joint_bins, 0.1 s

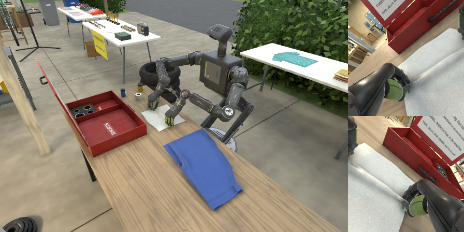R joints 82 33 -87 99 48 -75 70, 562 -106 16, 1 0 -100, 100 0 1, 0, tips 16 43 122, 21 59 125, 4 58 124, -13 55 121, -28 56 109. L joints 58 26 -54 98 31 -88 51, 568 106 16, 2 0 -100, -100 1 -2, 1, tips 16 -42 122, 21 -59 125, 4 -58 124, -13 -55 122, -28 -57 109. Torso joints 299. Base. Camera 1231 1043 890, -48 -65 -58, -81 59 0

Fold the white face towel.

129 128 129 129 130 126 127 0 128 128 128 128 128 128 128 128 128 128 128 128 128 128 128 130 128 129 129 129 126 128 0 128 128 128 128 129 128 128 128 128 128 128 128 128 128 128 128 128 128 128
